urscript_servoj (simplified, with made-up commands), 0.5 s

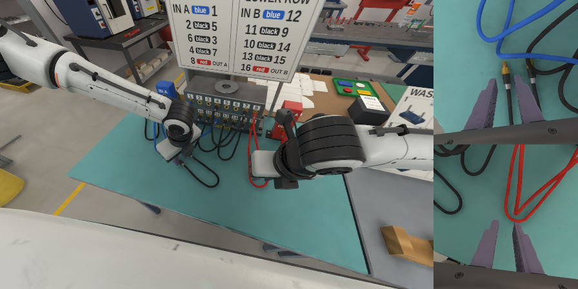R joints 82 35 -84 136 69 -94 91, 352 -82 974, 28 8 -96, 15 -99 -4, 25. L joints 108 32 -126 118 80 -73 144, 413 202 899, 15 25 -96, 85 -53 0, 30. Torso joints 403. Base. Head 10 52. Camera 144 13 1365, 61 11 -79, 17 -98 0
right: servoj([1.4320, 0.6034, -1.4670, 2.3693, 1.2089, -1.6365, 1.5844])
right: rq_move(206)
left: servoj([1.8787, 0.5521, -2.2068, 2.0560, 1.4009, -1.2722, 2.5050])
left: rq_move(195)
set_torso([0.403])
set_base([0.000, 0.000, 0.0000])
set_head([0.1757, 0.9059])

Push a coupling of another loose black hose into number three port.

right: servoj([1.4346, 0.6033, -1.4643, 2.3695, 1.2130, -1.6381, 1.5846])
left: servoj([1.7774, 0.5725, -2.1860, 2.0178, 1.3159, -1.2797, 2.5073])
set_torso([0.402])
set_base([0.000, 0.000, -0.0001])
set_head([0.1751, 0.9046])
